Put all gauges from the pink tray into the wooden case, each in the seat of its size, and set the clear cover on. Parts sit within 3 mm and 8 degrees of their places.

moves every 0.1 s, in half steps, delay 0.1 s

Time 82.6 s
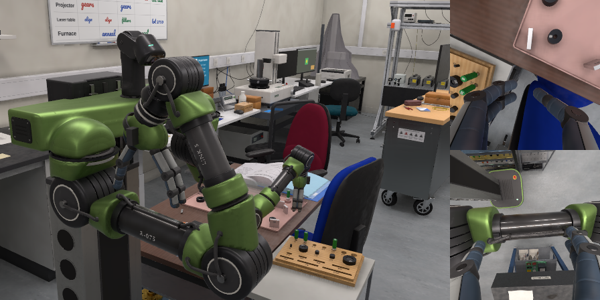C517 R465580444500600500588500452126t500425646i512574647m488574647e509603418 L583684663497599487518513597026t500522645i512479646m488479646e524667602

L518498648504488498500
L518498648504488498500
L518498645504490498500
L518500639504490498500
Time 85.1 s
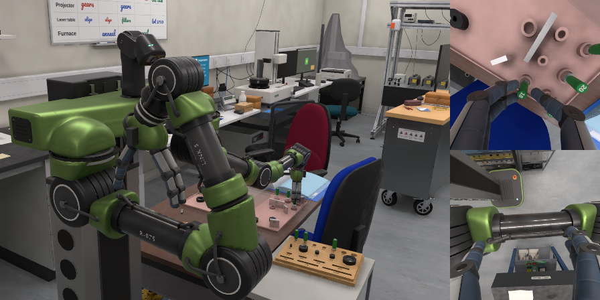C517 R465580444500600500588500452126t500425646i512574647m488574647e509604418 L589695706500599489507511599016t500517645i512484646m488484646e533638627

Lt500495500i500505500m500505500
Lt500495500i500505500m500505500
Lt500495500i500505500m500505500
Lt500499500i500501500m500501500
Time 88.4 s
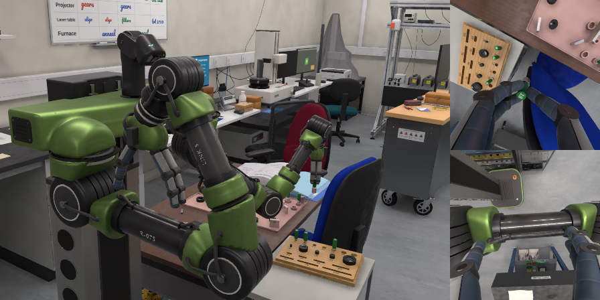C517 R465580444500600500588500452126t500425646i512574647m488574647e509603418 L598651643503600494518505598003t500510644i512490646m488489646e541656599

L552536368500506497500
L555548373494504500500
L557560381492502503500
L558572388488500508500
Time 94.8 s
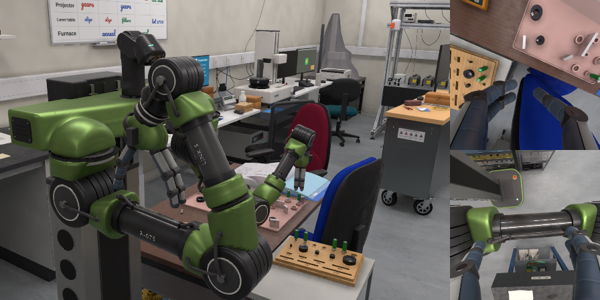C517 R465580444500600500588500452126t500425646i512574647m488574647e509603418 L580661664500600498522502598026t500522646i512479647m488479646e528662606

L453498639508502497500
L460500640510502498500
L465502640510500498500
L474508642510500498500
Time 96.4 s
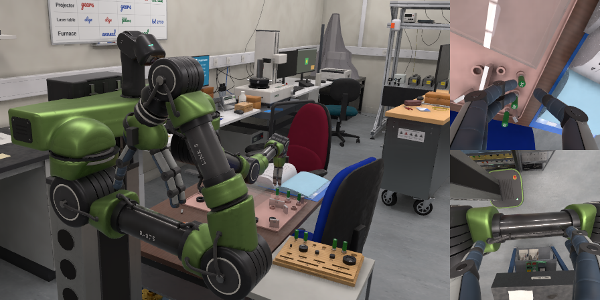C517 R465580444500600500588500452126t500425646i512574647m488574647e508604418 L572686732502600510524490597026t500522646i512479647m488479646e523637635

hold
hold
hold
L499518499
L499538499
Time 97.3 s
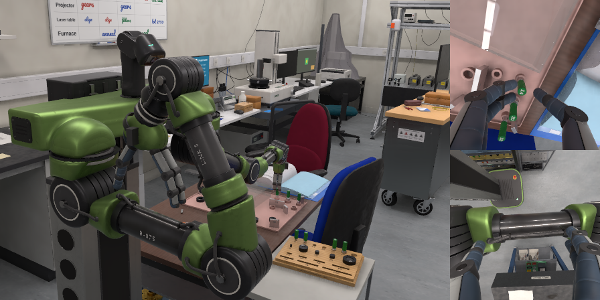C517 R465580444500600500588500452126t500425646i512574647m488574647e508604418 L572695732502599510524490596026t500522646i512479647m488479646e523637635

hold
Lt500495500i500505500m500504500
Lt500494500
Lt500494500i500506500m500504500
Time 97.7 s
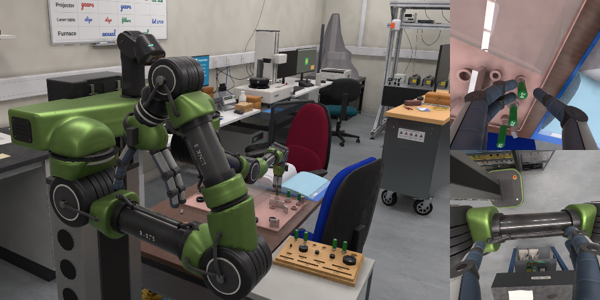C517 R465580444500600500588500452126t500425646i512574647m488574647e508604418 L572695732502599510524490596022t500520646i512481647m488480646e523637635

Lt500494500i500506500m500504500
Lt500494500i500506500m500504500
Lt500494500i500506500m500504501
Lt500494499i500506499m500505500
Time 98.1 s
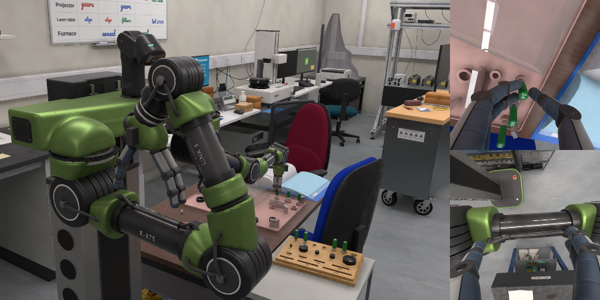C517 R465580444500600500588500452126t500425646i512574647m488574647e508604418 L572695732502599510524490596009t500513646i512488647m488485646e523637635

Lt500499500i500501500m500505500
Lt500496498i500503498m500503498
Lt500492496i500506497m500505497
Lt500489495i500508497m500506497
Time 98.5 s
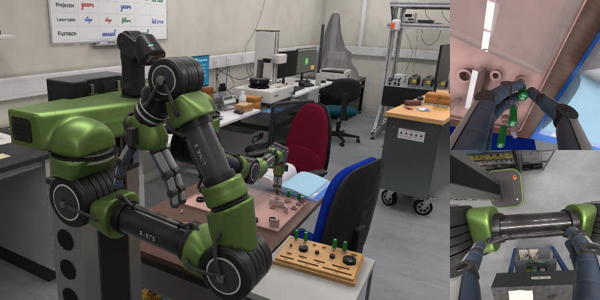C517 R465580444500600500588500452126t500425646i512574647m488574647e508604418 L572695732502599510524490596006t500511646i512490647m488487647e523637635

Lt500492497i500505498
hold
L496494499
L496490499
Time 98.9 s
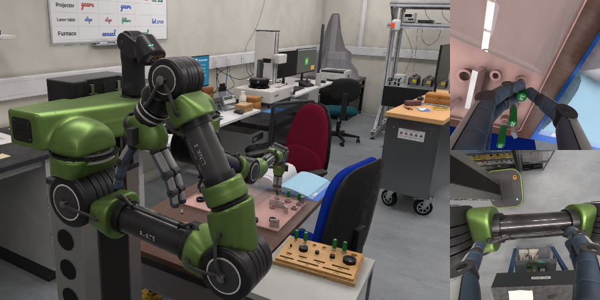C517 R465580444500600500588500452126t500425646i512574647m488574647e508604418 L572695732502599510524490596003t500509645i512492646m488486647e523637635

L496484499
L499478499
L499472499
L499470499
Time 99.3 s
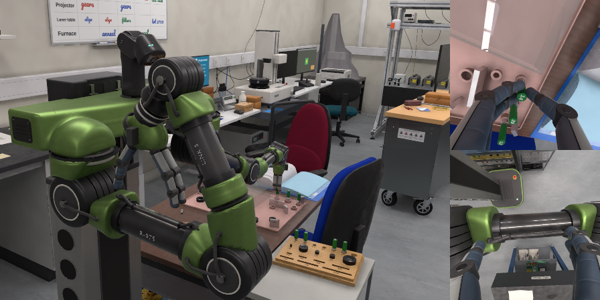C517 R465580444500600500588500452126t500425646i512574647m488574647e508604418 L572693732502599510524490596003t500509645i512492646m488486647e523637635

L499476499
hold
hold
hold
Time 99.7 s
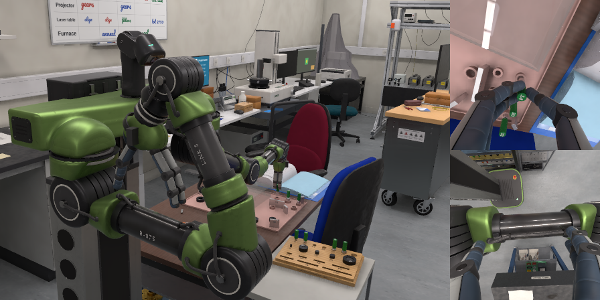C517 R465580444500600500588500452126t500425646i512574647m488574647e508604418 L572690732502599510524490596003t500509645i512492646m488486647e523637635

hold
L496472496
L494448489
L490418469
L485404445499498499500i500503499m500508497
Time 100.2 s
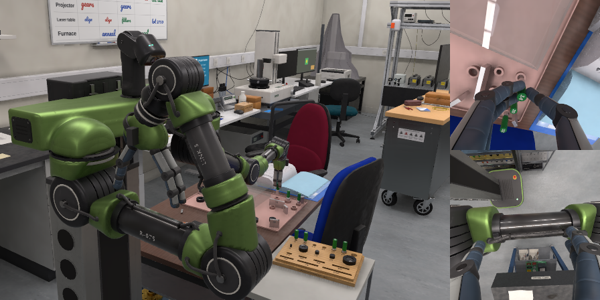C517 R465580444500600500588500452126t500425646i512574647m488574647e508604418 L572686732502599510524490596003t500509645i512492646m488486647e522639634

L481400417499496499500
L478406395499494499500t500492497i500504499m500509497
L479420376497494500500t500491496i500505498m500510496
L484434365497492500500i500506498
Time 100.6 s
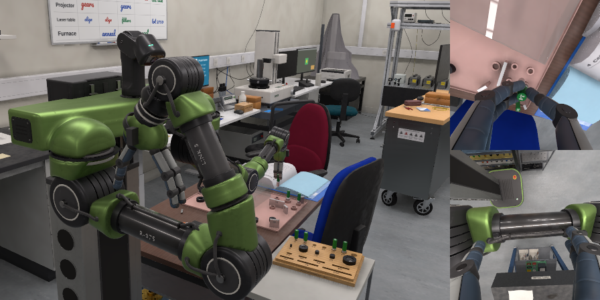C517 R465580444500600500588500452126t500425646i512574647m488574647e509604418 L570671719503599511522489597003t500509645i512492646m488486647e521650627

L489448356494492500500m500511496
L496462352494492500500
L504476348494492500500
L511486347496492499500
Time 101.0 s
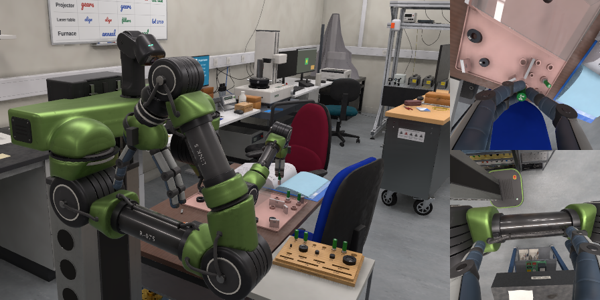C517 R465580444500600500588500452126t500425646i512574647m488574647e509604418 L569663694503600509518490598002t500509645i512492646m488486646e521659616

L519492348496492499500
L526496349496492499500
L534498352496492502500
L541498353496492502500
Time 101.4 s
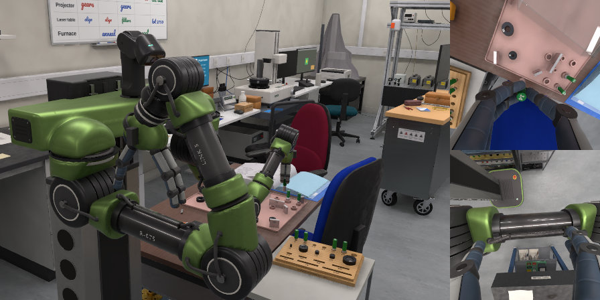C517 R465580444500600500588500452126t500425646i512574647m488574647e509604418 L572662674504600508514491599002t500509645i512492646m488486646e523666604

L547500355497492500500
L551504357496492499500
L556512358496492499500
L559520361496492499500
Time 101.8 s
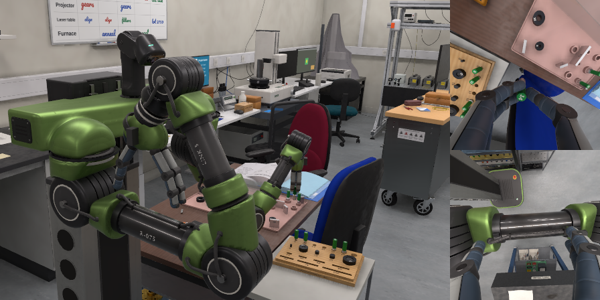C517 R465580444500600500588500452126t500425646i512574647m488574647e509604418 L580662651504600507510493599002t500509645i512492646m488486646e527669593

L560528365497492500500t500493497i500503499m500510496
L562538369497494500500t500494498m500509497
L563552376497494500500t500495498i500502499m500508497
L561564382499494499500
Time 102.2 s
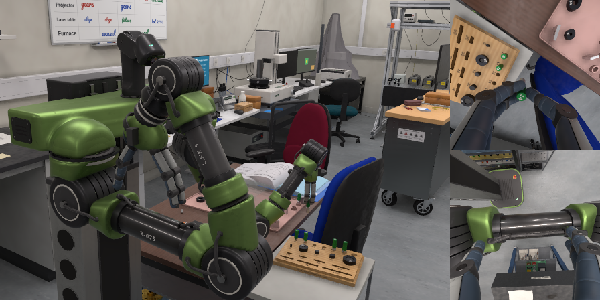C517 R465580444500600500588500452126t500425646i512574647m488574647e509603418 L590668630503600506506494600003t500509645i512492646m488486646e529671583

L554576398
L545586413499496499500
L530582441
L517572464
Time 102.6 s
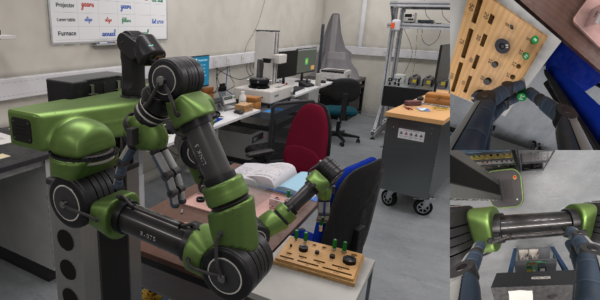C517 R465580444500600500588500452126t500425646i512574647m488574647e509603418 L600681613503600505503494600003t500509645i512492646m488486646e527674575

L508548483t500493497i500503499m500509496
L501526493499500499500t500494497
L500510497
hold
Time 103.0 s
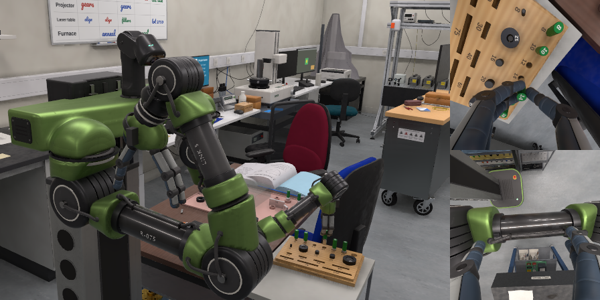C517 R465580444500600500588500452126t500425646i512574647m488574647e509603418 L601688611504600505503495600003t500509645i512492646m488487646e525675573

Lt500494498i500502499m500508497
hold
hold
L497500500
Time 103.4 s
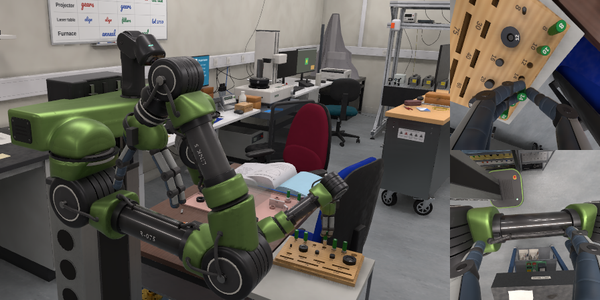C517 R465580444500600500588500452126t500425646i512574647m488574647e509603418 L601688611504600505503495600003t500509645i512492646m488487646e525675573

L497502500499500501500
L497504500
L497506500
L497510500
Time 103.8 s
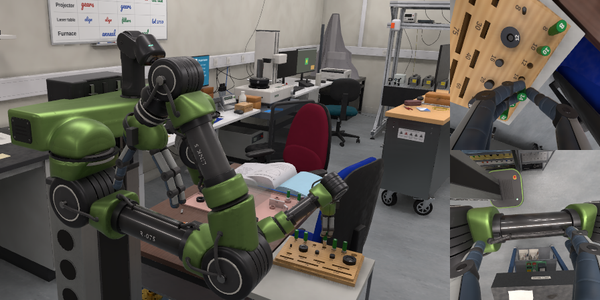C517 R465580444500600500588500452126t500425646i512574647m488574647e509603418 L601689611503600504503496600003t500509645i512492646m488487646e525675574

L497514500
L499516499
L499516499
L499516499
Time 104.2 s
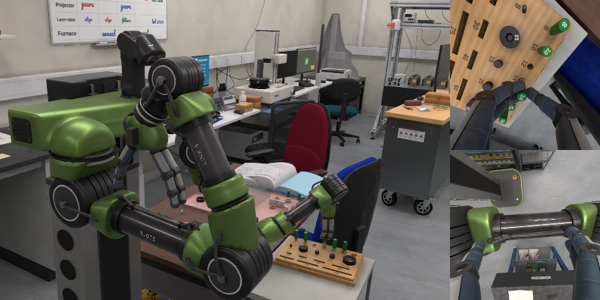C517 R465580444500600500588500452126t500425646i512574647m488574647e509603418 L601691611503600504503496600003t500509645i512492646m488487646e524676573

L497516500499500499500
L497512500
hold
hold
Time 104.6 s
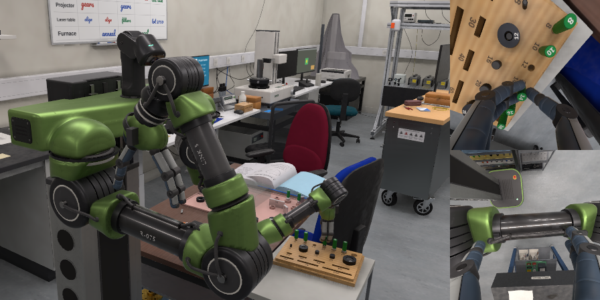C517 R465580444500600500588500452126t500425646i512574647m488574647e509603418 L601694611503600504503496600003t500509645i512492646m488487646e523676573

hold
hold
Lt500497499i500501500m500504499
Lt500501500i500501500m500501500
Lt500502500i500498500m500499500
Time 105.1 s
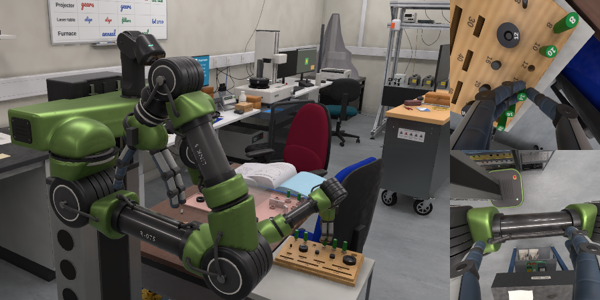C517 R465580444500600500588500452126t500425646i512574647m488574647e509603418 L601694611503600503503497600004t500510645i512492646m488486647e523677573

Lt500503500i500497500m500497500
Lt500503500i500495500m500496500
Lt500507500i500492500m500494500
Li500493500
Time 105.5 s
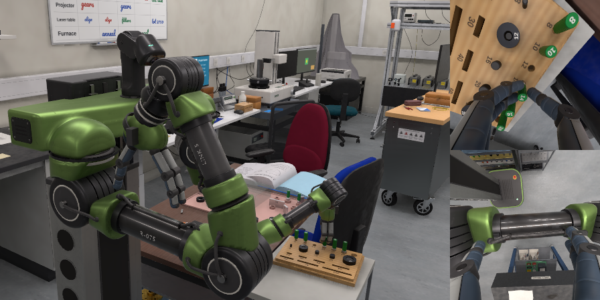C517 R465580444500600500588500452126t500425646i512574647m488574647e509603418 L601694611503600503503497600011t500513645i512488646m488483647e523677573

Lm500498500
Lm500502500
hold
hold
hold
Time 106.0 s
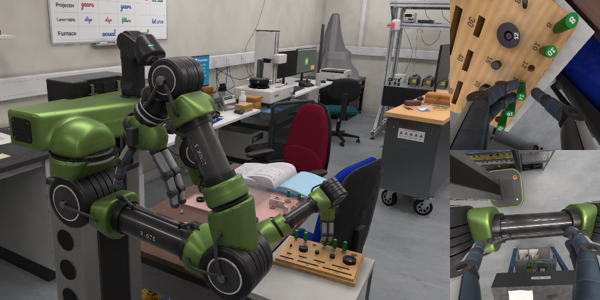C517 R465580444500600500588500452126t500425646i512574647m488574647e509603418 L601694611503600503503497600020t500519645i512482646m488482647e523677573

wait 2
L497486500
L496464502
L492436512
L484412529501502501500
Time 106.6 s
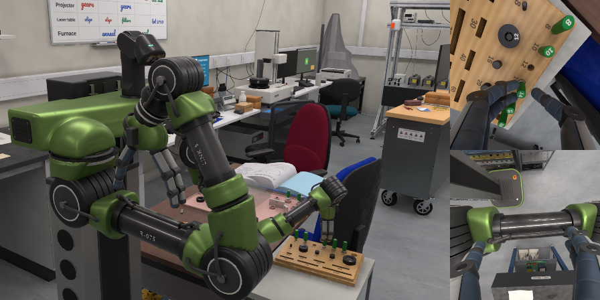C517 R465580444500600500588500452126t500425646i512574647m488574647e509603418 L601690611503600503503496600020t500519645i512482646m488482647e525676574

L474400552501504501500
L463398575501506501500
L457406594501506501500t500503500i500497500m500497500
L452416608501508501500
